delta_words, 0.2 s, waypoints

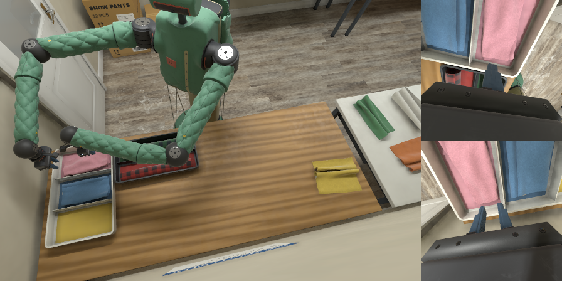R -827 1119 388, 0 100 0, 22 0 -97, 26. L -645 1122 458, 0 100 0, -22 0 97, 0. Base. Camera 1272, 1 90 43, 100 -1 0

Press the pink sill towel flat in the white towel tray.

R left 9 down 20 away 36 tipaway 0 L left 11 down 21 away 34 tipaway 0 B500500500
